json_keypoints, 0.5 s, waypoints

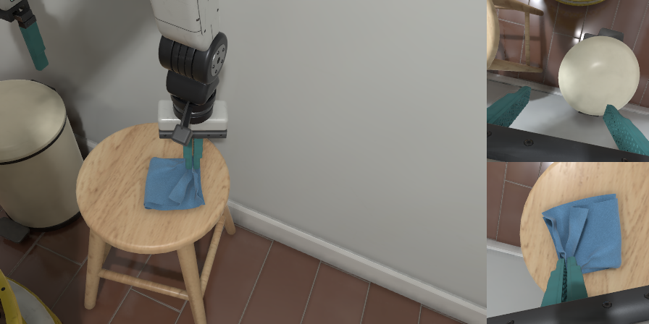R 575 -307 488, 1 0 -100, -47 88 0, 3. L 591 75 578, 0 0 -100, 0 100 0, 110. Camera 175 -505 1114, 57 14 -81, 38 -92 11
{"right": {"points": [574.6, -307.5, 607.7, 580.5, -317.5, 487.8, 569.9, -297.4, 487.7]}, "left": {"points": [590.8, 74.9, 697.7, 590.6, 140.1, 577.8, 590.6, 10.1, 577.5]}}

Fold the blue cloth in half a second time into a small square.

{"right": {"points": [584.4, -302.3, 601.3, 588.5, -312.2, 481.3, 580.2, -293.2, 481.2]}, "left": {"points": [590.7, 74.8, 697.6, 590.7, 140.0, 577.7, 590.7, 10.0, 577.5]}}
